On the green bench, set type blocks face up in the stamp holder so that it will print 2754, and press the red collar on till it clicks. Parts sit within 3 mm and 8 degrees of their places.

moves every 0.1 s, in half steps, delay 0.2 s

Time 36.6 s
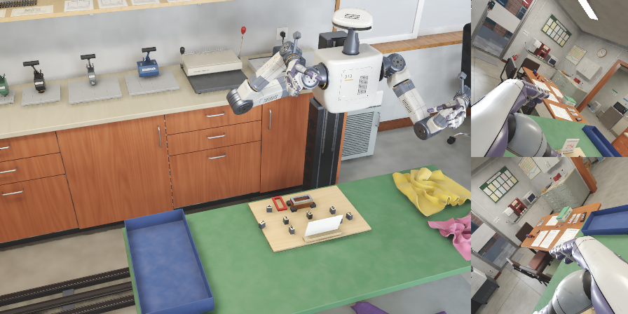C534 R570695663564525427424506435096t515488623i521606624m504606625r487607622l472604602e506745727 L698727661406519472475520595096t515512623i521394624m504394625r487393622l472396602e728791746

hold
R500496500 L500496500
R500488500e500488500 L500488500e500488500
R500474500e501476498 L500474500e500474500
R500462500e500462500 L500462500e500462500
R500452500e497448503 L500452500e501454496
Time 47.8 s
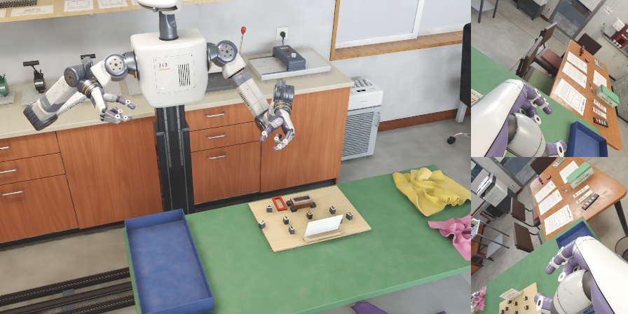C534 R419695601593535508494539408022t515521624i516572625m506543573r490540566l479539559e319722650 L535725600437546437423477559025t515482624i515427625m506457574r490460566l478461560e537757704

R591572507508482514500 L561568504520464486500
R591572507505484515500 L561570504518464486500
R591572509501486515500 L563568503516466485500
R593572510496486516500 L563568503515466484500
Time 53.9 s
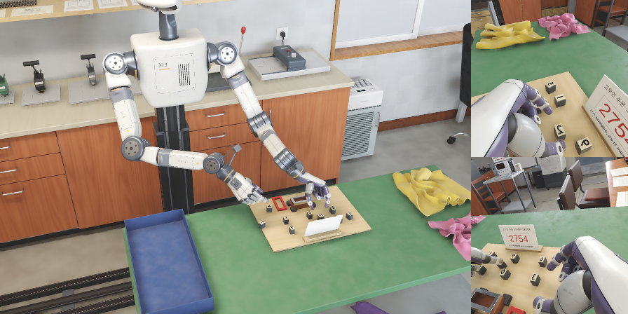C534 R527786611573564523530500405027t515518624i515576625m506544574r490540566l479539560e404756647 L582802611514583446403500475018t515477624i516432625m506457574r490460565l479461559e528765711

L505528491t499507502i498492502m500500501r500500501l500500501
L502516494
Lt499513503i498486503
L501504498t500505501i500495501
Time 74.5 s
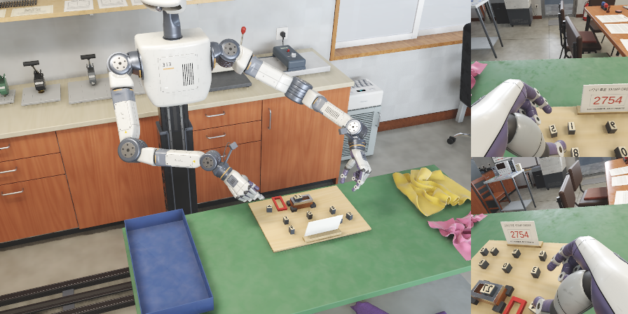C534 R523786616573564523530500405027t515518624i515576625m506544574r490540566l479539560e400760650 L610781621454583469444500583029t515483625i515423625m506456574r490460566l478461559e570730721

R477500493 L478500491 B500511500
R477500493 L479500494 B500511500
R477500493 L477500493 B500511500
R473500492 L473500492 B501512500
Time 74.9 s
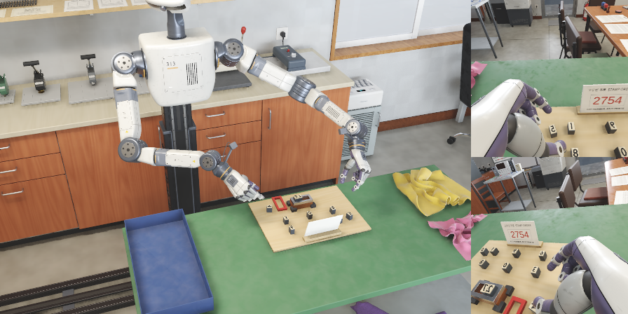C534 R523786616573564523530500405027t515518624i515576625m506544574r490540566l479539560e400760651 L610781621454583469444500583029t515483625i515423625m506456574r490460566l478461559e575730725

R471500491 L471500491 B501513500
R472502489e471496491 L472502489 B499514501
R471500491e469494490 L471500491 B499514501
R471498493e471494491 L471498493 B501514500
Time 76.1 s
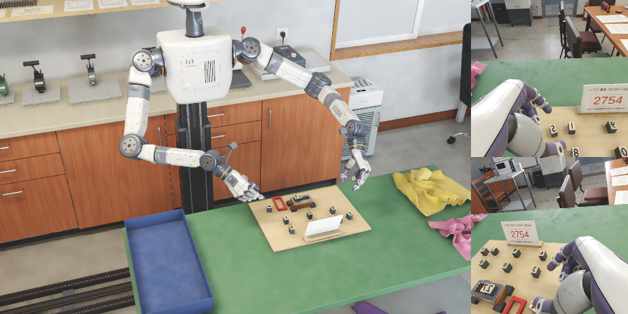C534 R523786616573564523530500405027t515518624i515576625m506544574r490540566l479539560e401757653 L609781622454583469444500583029t515483625i515423625m506456574r490460566l478461559e594730735

R466498489 L463500490 B500517500
R463500490 L464496488 B500517500
R464500488 L464500488 B500517500
R464500488 L462502488 B500517500
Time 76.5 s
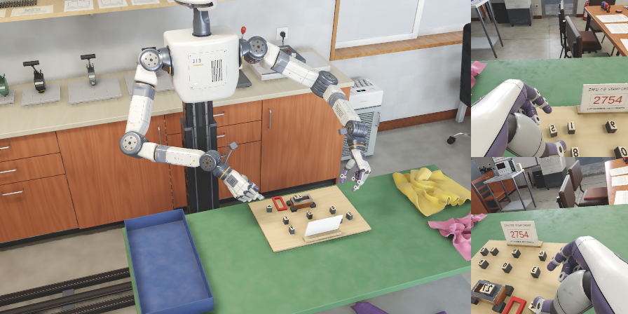C534 R523786616573564523530500405027t515518624i515576625m506544574r490540566l479539560e402755655 L609781621454583469444500583029t515483625i515423625m506456574r490460566l478461559e601730737

R464500488 L462500488 B500517501
R464500488 L464500488 B500517501
R464500488 L466500489 B500517500
R464500488e468482494 L464500488 B500517500
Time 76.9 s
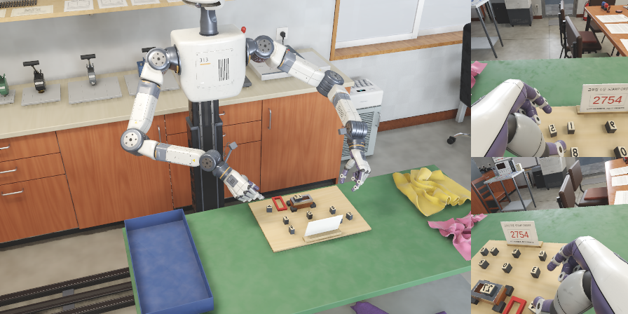C534 R523786616573564523530500405027t515518624i515576625m506544574r490540566l479539560e403753657 L609781622454583468444500583029t515483625i515423625m506456574r490460566l478461559e608731739

R466500489e468482494 L464500488 B500517500
R466500489e470482495 L466500489 B501516500
R466500489e471482497 L466500489 B501516500
R466502489e473482498 L466500489 B499515500
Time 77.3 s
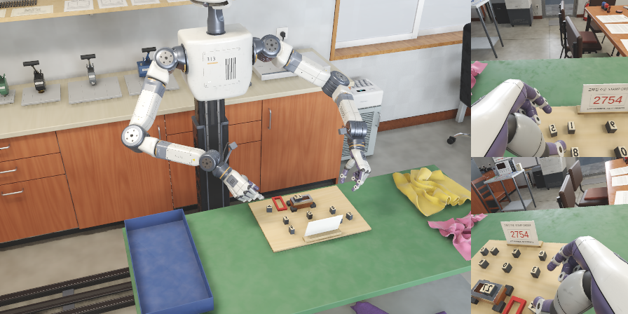C534 R523786615573564523530500405027t515518624i515576625m506544574r490540566l479539560e403750658 L609781621454583468444500583029t515483625i515423625m506456574r490460566l478461559e614732739

R467500492e473484498 L467500492 B500515500
R467498492e475484499 L469498492 B501515500
R470500489e477482498 L470500489 B500515500
R472500489e477482498 L472500489 B500514500
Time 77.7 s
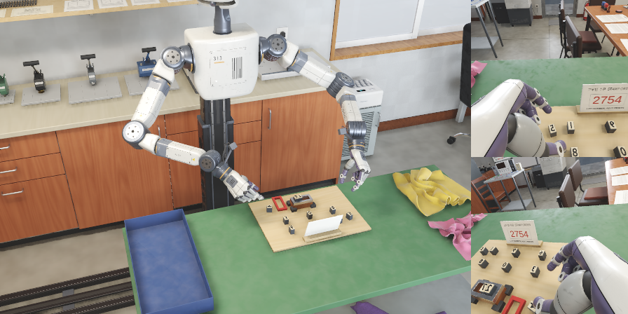C534 R523786616573564523530500405027t515518624i515576625m506544574r490540566l479539560e404746660 L609781622454583468444500583029t515483625i515423625m506456574r490460566l478461559e619734740

R473500492e479482498 L471500491 B500513500
R471500491e479484498 L471500493 B500513500
R471500491e481484499 L471500491 B500512500
R473500492e481484499 L475502493 B500512500
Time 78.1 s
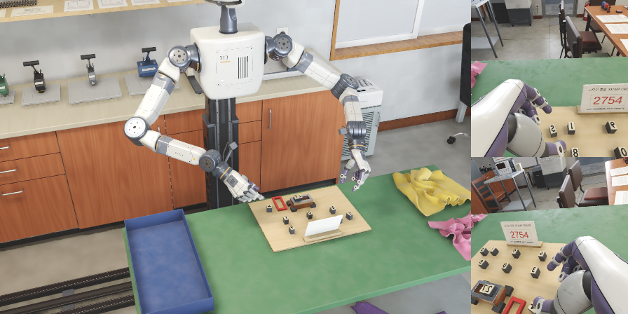C534 R523786615573564523530500405027t515518624i515576625m506544574r490540566l479539560e406743661 L609781621454583468444500583029t515483625i515423625m506456574r490460566l478461559e623736740

R477500493e484484498 L478500491 B500511500
R479500492e485484499 L479500494 B500510500
R481500495e487486499 L479498494 B500509501
R479500494e487486499 L481500495 B500509501
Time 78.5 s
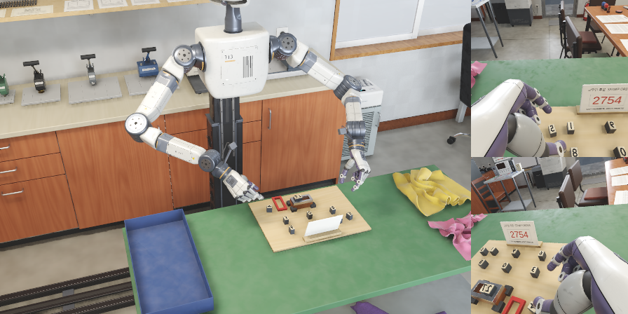C534 R523786615573564523530500405027t515518624i515576625m506544574r490540566l479539560e407740663 L609781621454583469444500583029t515483625i515423625m506456574r490460566l478461559e627738740

R481502495e487488499 L482502495 B500508500
R485500494e490488498 L485500494 B500507500
R487500495e490490498 L485500494 B500507500
R487500495e492490499 L487500495 B500506500
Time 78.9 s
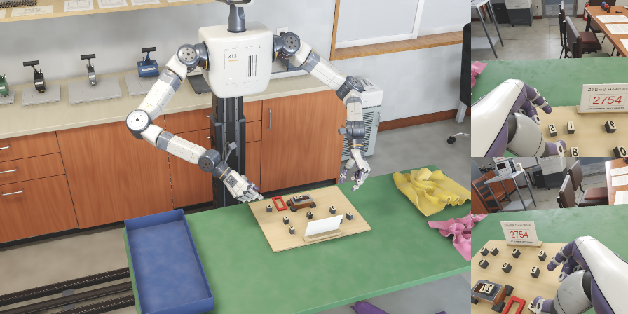C534 R523786615573564523530500405027t515518624i515576625m506544574r490540566l479539560e408737664 L609781622454583468444500583029t515483625i515423625m506456574r490460566l478461559e629739740

R491500496e494492500 L489500496 B500505500
R491500496e494492498 L491498496 B500504500
R492500499e494494498 L492500499 B500503500
R494500500e496496500 L496500499 B500502500
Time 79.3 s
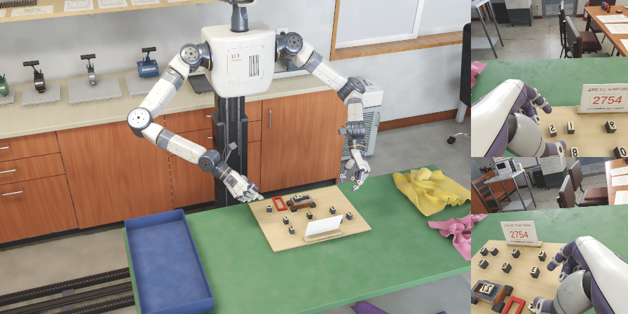C534 R523786615573564523530500405027t515518624i515576625m506544574r490540566l479539560e409736664 L609781621454583468444500583029t515483625i515423625m506456574r490460566l478461559e630740739

Re497498501 L496500499 B500502500
hold
hold
hold
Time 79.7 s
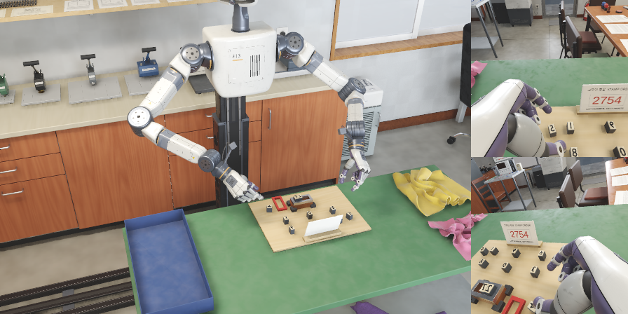C534 R523786616573564523530500405027t515518624i515576625m506544574r490540566l479539560e409735664 L609781621454583468444500583029t515483625i515423625m506456574r490460566l478461559e631740739

hold
R498500499 L498500499
R494500500 L494500500 B500502500
R488500498 L488500498 B500506500
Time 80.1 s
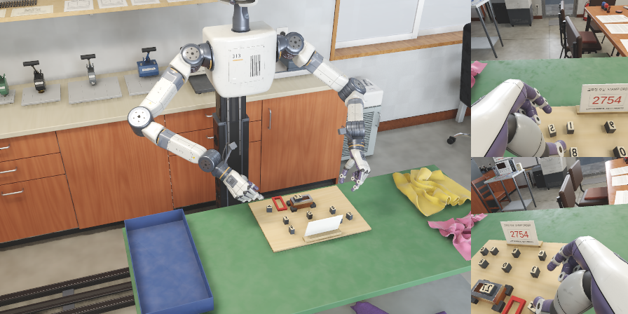C534 R523786615573564523530500405027t515518624i515576625m506544574r490540566l479539560e409735664 L609781621454583468444500583029t515483625i515423625m506456574r490460566l478461559e631740739

R484500496 L482500495 B500509500
R481500493 L481502493 B500511500
R475500493 L478500491 B501513500
R471500491 L471500491 B501514500
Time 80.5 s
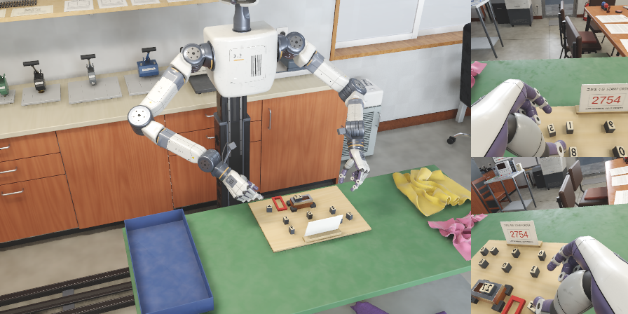C534 R523786616573564523530500405027t515518624i515576625m506544574r490540566l479539560e410733665 L609781622454583468444500583029t515483625i515423625m506456574r490460566l478461559e633741739

R472502489 L469500490 B500514500
R473500492 L472500494 B500512500
R477498493 L477498493 B500511499
R481500495 L481500495 B500509499
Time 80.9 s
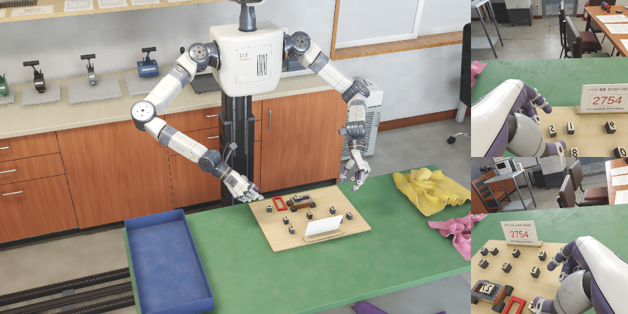C534 R523786615573564523530500405027t515518624i515576625m506544574r490540566l479539560e413727666 L609781621454583468444500583029t515483625i515423625m506456574r490460566l478461559e636744738

R487502495 L487500495 B500506500
R493500497
R496500499 L496500499
hold
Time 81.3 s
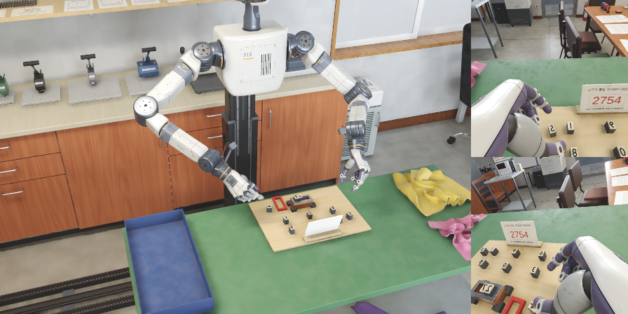C534 R523786616573564523530500405027t515518624i515576625m506544574r490540566l479539560e415724666 L609781621454583468444500583029t515483625i515423625m506456574r490460566l478461559e638745738

hold
hold
hold
hold
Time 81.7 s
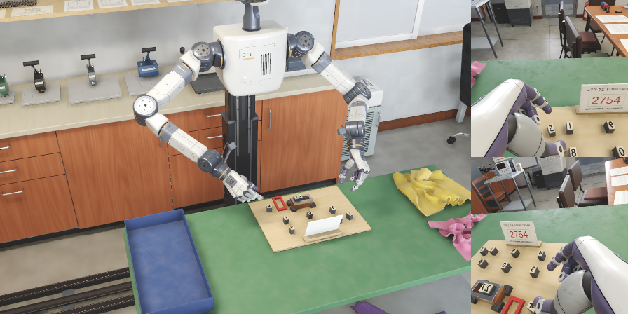C534 R522786615573564523530500405027t515518624i515576625m506544574r490540566l479539560e414724666 L608781621454583468444500583029t515483625i515423625m506456574r490460566l478461559e638745738

Re497520514
Re497536525
Re497544529
Re501546530
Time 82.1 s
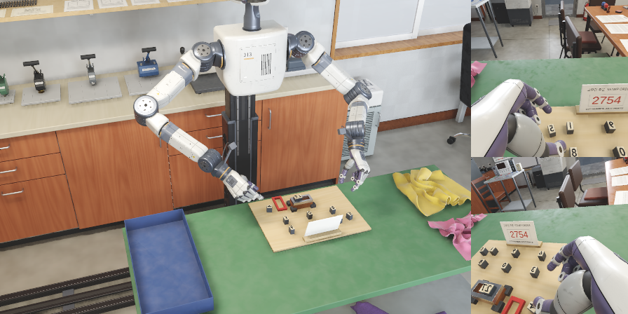C534 R522786615573564523530500405027t515518624i515576625m506544574r490540566l479539560e414727668 L609781621454583468444500583029t515483625i515423625m506456574r490460566l478461559e638745738

Re504552534
Re507554537
Re512556537
R500500500e515554538
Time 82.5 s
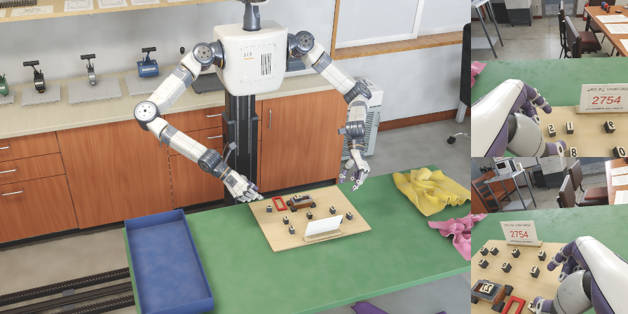C534 R523786615573564524531500405027t515518624i515576625m506544574r490540566l479539560e415737675 L609781621454583468444500583029t515483625i515423625m506456574r490460566l478461559e638745738

Re521558540
Re527558542
Re533560543
Re539560543
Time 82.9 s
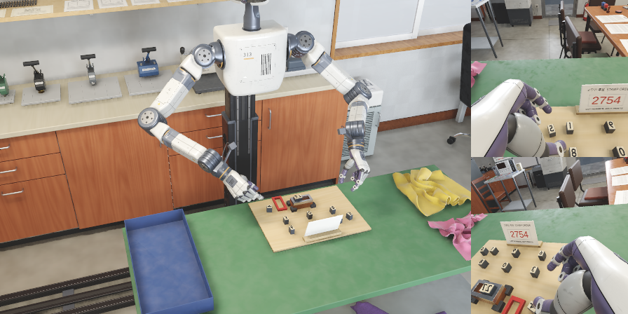C534 R522786615573564524530500405027t515518624i515576625m506544574r490540566l479539560e419748683 L609781621454583468444500583029t515483625i515423625m506456574r490460566l478461559e638745738

Re547560544
Re554558544
Re561556543
Re568552541
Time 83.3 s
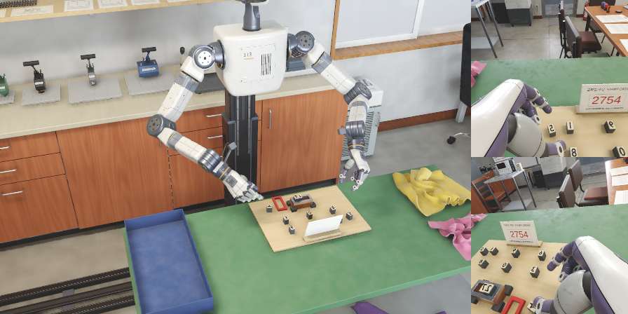C534 R522786615573564523530500405027t515518624i515576625m506544574r490540566l479539560e428760691 L609781621454583468444500583029t515483625i515423625m506456574r490460566l478461559e638745738

Re575548539
Re579540535
Re556526521
hold
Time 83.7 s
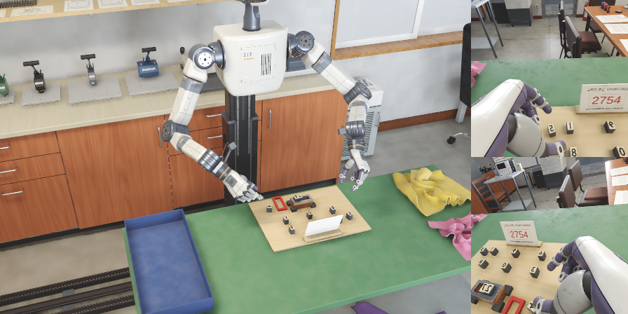C534 R522786615573564523530500405027t515518624i515576625m506544574r490540566l479539560e442770699 L609781621454583468444500583029t515483625i515423625m506456574r490460566l478461559e638745738

hold
hold
hold
R498498499 L498500499
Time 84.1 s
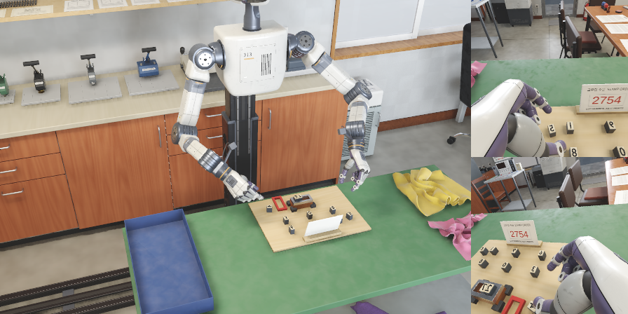C534 R522786615573564523530500405027t515518624i515576625m506544574r490540566l479539560e445771700 L609781621454583468444500583029t515483625i515423625m506456574r490460566l478461559e638745738

R494500498 L494500498 B500502500
R491500496 L491500496 B500505500
R489500496 L489500496 B500507500
R487500495 L487500495 B500508500
